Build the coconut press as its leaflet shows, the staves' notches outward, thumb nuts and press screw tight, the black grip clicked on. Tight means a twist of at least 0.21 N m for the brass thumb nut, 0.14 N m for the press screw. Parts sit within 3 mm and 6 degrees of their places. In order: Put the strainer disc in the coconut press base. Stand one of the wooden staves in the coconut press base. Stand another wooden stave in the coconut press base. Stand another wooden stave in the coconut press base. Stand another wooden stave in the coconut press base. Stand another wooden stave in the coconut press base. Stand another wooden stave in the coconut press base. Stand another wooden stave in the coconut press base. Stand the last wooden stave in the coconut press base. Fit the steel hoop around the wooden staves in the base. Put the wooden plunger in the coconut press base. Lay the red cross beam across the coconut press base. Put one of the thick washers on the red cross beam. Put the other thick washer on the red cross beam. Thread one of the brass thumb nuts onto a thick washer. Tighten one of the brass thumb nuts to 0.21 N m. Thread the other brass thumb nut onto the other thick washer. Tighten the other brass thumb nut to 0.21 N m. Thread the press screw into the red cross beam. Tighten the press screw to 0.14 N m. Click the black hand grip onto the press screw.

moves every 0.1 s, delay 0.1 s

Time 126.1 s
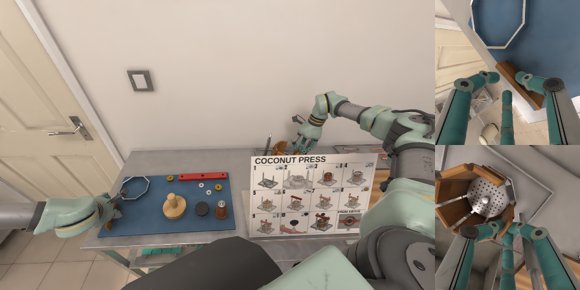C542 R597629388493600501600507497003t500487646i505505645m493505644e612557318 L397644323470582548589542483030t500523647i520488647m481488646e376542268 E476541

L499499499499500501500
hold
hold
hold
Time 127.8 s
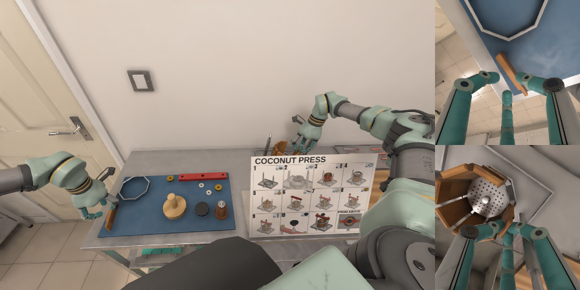C542 R597630388493600501600507497003t500487646i505505645m493505644e612557318 L396641323498600503599501514030t500523647i520488647m481488646e372549264 E476541

L500520498
L500519498
L500513499
hold
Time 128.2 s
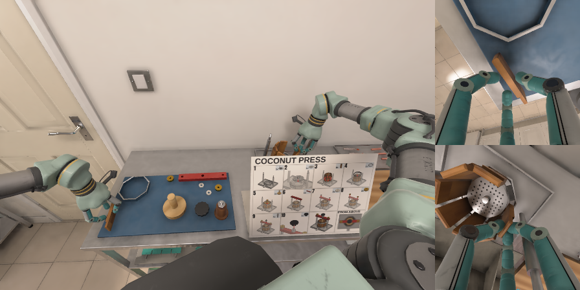C542 R597630388493600501600507497003t500487646i505505645m493505644e612557318 L397648323500600500599500516030t500523647i520488647m481488646e373554266 E476541

hold
hold
hold
Rt500505498i496495497m504497498 L499499498t500490500i493505500m506504501
Rt500501500i499500500m501500500 Lt500497499i498502499m501501500
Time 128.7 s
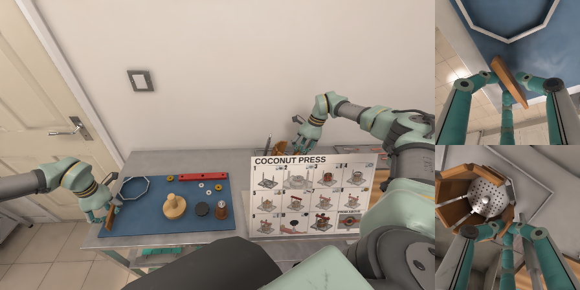C542 R597630388493600501600507497004t500486647i505505645m493505645e612557318 L397649323500600500599500516022t500518647i517490647m483490647e373554266 E476541

Rt500499500i501501500m499501500 Lt500494497i493504497m506504497
Rt500498500i502501500m498501500 Lt500494500i495502500m505503500
Rt500496499i503501499m497501499 Lt500497501i498501501m502502501
Rt500494499i509504500m494503500 Lt500503501i503499501m502502501
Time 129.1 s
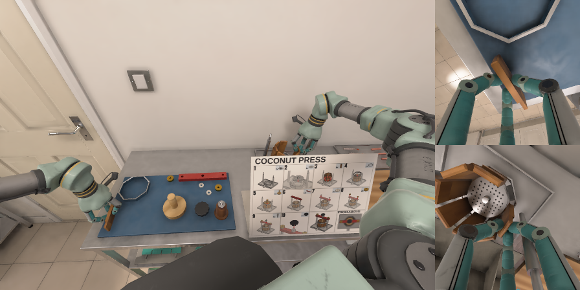C542 R597630388493600501600507497010t500482647i508506645m490506644e612557318 L397649323500600500599500516016t500516647i513491647m486491647e373554266 E476541

Ri510504501m493503502 Lt500497498i499502499m501502499
Rt500498500m494503502 Lt500492497i494505497m506504497
Rm496502501 Lt500488495i488507494m510506494
Lt500489495i488507494m511508493
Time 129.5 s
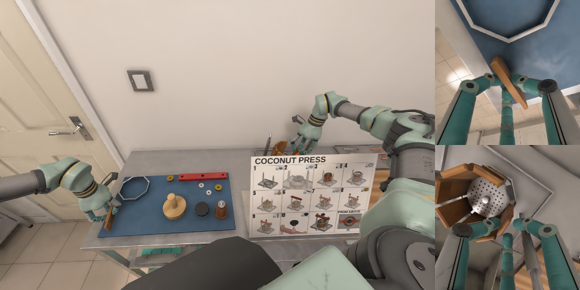C542 R597630388493600501600507497024t500479646i517510646m484510646e612557318 L396649323500600500599500516009t500515647i508492644m492492644e373554265 E476541

R500490498 L500492499500499500500t500489495i492507495m507508495
R501476498i501500500m499500500 L501480499m505506496
R501457498 L511469504501493497500
R500440498 L528464511502483493500
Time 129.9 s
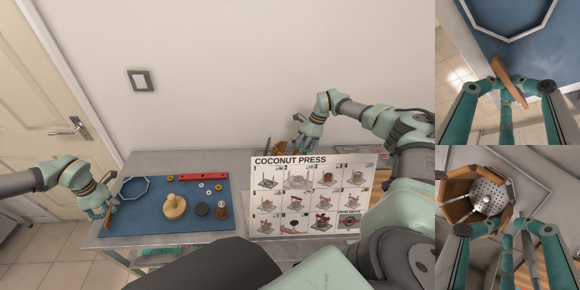C542 R598623387493600501600507497025t500479646i517510646m483510646e613555317 L397644323501600501598499518007t500515647i506493644m493493644e373551265 E476541

R489438495498505502500 L545464518503474488500
R468447491495512506500 L555466522502469486500
R448462488492519510500 L558468524501467485500
R436473487490522512500 L557471524500467484500
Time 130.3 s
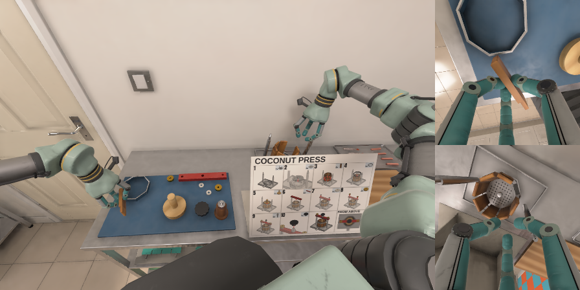C542 R586604385485599497597515481025t500479646i518510646m483510646e612549317 L418631332516598506582483554007t500515647i506493644m493493644e375549268 E476541

R432478485489523513500 L556472524499467483500
R431479483487523513500 L555472523498467482500
R431478482486524512500 L556470523496468482500
R431478483485524511500 L556468523495468481500
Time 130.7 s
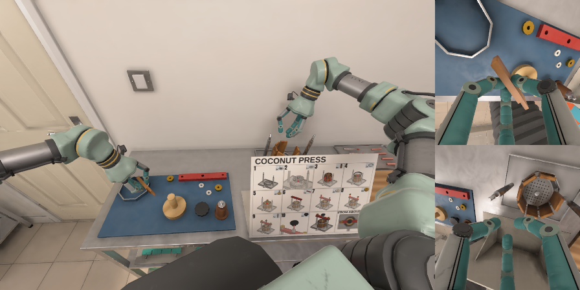C542 R565598381470595490587523456025t500479646i518510646m483510646e609549320 L435622339531594512555472579007t500515647i506493644m493493643e380550273 E476541

R431478485485523511500 L557468523493469481500e521502521
R430480485484522511500 L556469523492469481500
R430481484483522511500 L557469523491470480500
R429482483481521510500 L555469523490471480500
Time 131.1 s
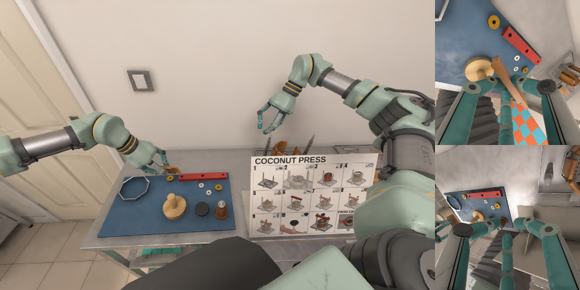C542 R540591376455588483568522430025t500479646i518510646m483510646e603550326 L456612348546587518516473595007t500515647i506493644m493493643e387551280 E476541

R430481483481521509500 L556469521489472479500
R430480483480520509500e474506518 L556470522488472478500
R435480484481519508500e475505516 L555473521487474479500
R442482485481517507500e476506515 L550475520487477481500
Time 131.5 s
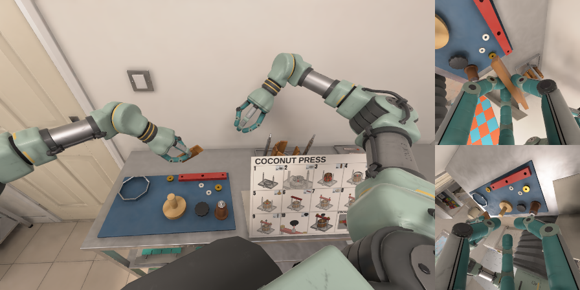C542 R516584371441577476548509413025t500479646i518510646m483510646e595552331 L476602356560577523478488597007t500515647i506493644m493493643e396553287 E476541

R457487489486512506500e481507511 L538481514490484485500
R475492493491507504500 L521488507495491491500
L507495501
hold
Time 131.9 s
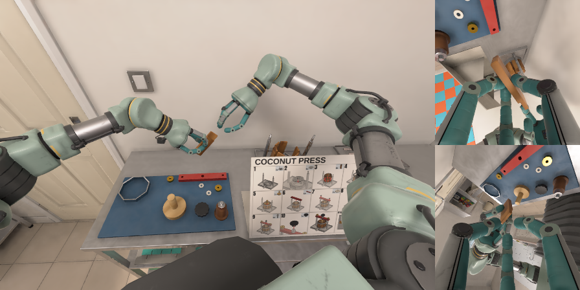C542 R504581368434571473537499407025t500479646i518510646m483510646e591554333 L486597360566571525463501593007t500515647i506493644m493493643e402555290 E476541

hold
hold
hold
hold
R500499498
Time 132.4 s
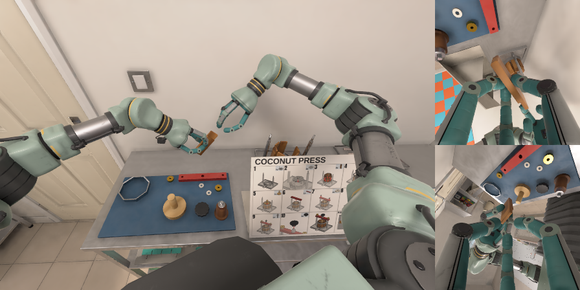C542 R504581368434570473537499407025t500479646i518510646m483510646e591554334 L486597360566571526463500593007t500515647i506493644m493493643e402555290 E476541

R500499498
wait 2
R492506494498503498500
R485513491496506497500
R479518489495506497500
R481517491497504498500
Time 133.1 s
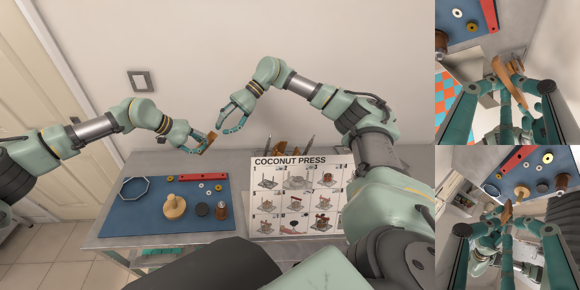C542 R500585366435571474533495406025t500479646i518510646m483510646e590556334 L486597360566571526463500593007t500515647i506493644m493493643e402555290 E476541

R487511493498502499500
hold
R498500497
hold
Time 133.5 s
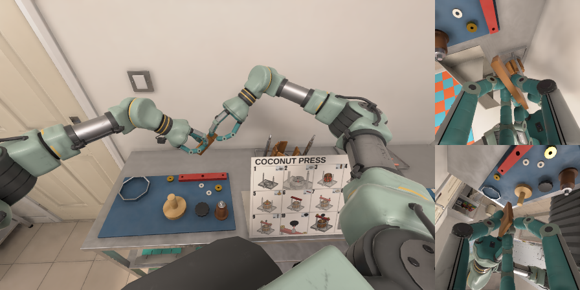C542 R497589365435571474531493405025t500479646i518510646m483510646e589558335 L486597360566571526463500593007t500515647i506493644m493493643e402555290 E476541

hold
Rt500504500i497498500m503498500
Ri496498500m504498500
Rt500505500i496498500
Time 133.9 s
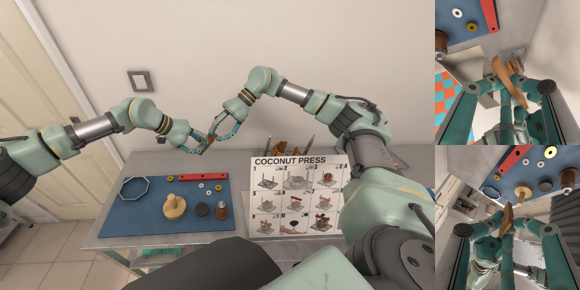C542 R497589365435571474531493405018t500483646i515509647m485508646e589558335 L486597360566571526463500593007t500515647i506493644m493493643e402555290 E476541

Rt500505500i496498500m504498500
Rt500504500i496498500m504498500
Rt500505500i496497500m504498500
Rt500499500i495497500m504497500
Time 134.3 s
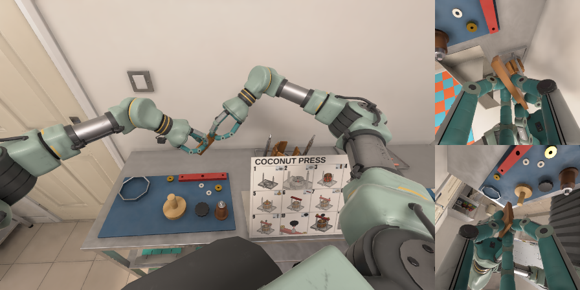C542 R497589365435571474531493405011t500486647i512507647m489507647e589558335 L486597360566571526463500593007t500515647i506493644m493493643e402555290 E476541

Rt500499500i495497500m499500500
Ri494496499
Ri494496499
Rt500505498i495496497m505497498
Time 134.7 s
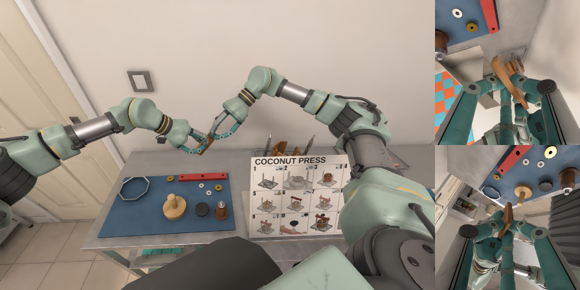C542 R497589365435571474531493405009t500485647i507505648m488507647e589558335 L486597360566571526463500593007t500515647i506493644m493493643e402555290 E476541

Rt500509496i492494494m511494495
Rt500511494i489492491m514492492
Rm511493494
R499498498t500510495
Ri490493493
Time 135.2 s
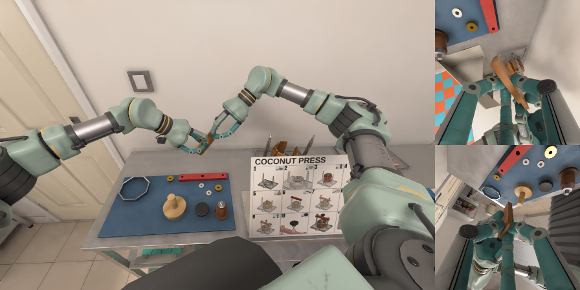C542 R497589365435571474531493405003t500486646i505505646m493505645e589558335 L486597360566571526463500593007t500515647i506493644m493493643e402555290 E476541

hold
hold
Lt500495497i497503498m502503498
L499497498t500500501i499500500m501500500
L499497497t500501500i501499500m499499500
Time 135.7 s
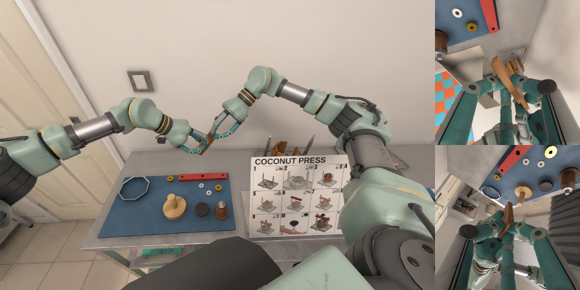C542 R497589365435571474531493405003t500486646i505505646m493505645e589558335 L486597360566571526463500593008t500516647i506492644m493492644e402555290 E476541

R500496499501500500500 L497495497t500502500i503499500m498499500
R506485501503498499500 L490490494t500503499i504499500m496499500
R514472504506495499500 L479485492500500502500t500508499i510496501m491496501
R525458509511490499500 L464493490501503507500t500515500i517492502m483492502
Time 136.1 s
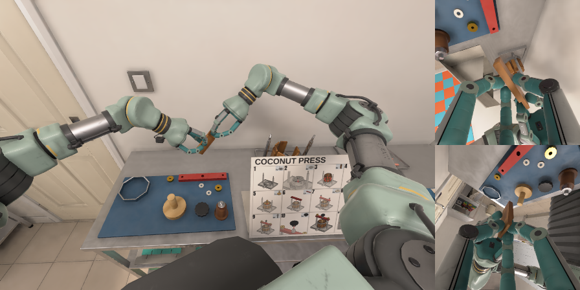C542 R500583366436573474534497406003t500486646i505505646m493505645e589555334 L482594359565572526463500593022t500523647i514489645m486489644e399553289 E476541

R536453514515484498500 L452508490501507513500t500521500i523489502m477489502
R550463519521477497500 L445524490501510518500t500524500i526487502m474487502
R560479521525472496500i490492493 L443532492501511520500t500525500i526487501m474486501
R566496522527467496500 L443536493500511520500t500526500i526486500m474486500
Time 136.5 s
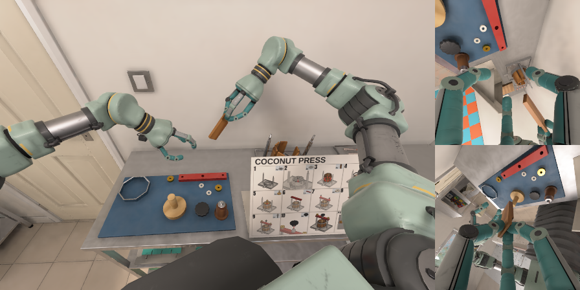C542 R515573373444580477554515417003t500486646i505505646m493505645e592545333 L465601357554582521473493596079t500549647i540476647m460476647e394550285 E476541

R568503521527465495500 L444537493500512520500t500524500i525486500m475486500
R568505521526463494500 L443537494499512520500t500520499i520489499m481489499
R568504520525462493500 L443537494499513519500i511494499m489494499
R566504521523461492500 L442536494498513519500t500506499
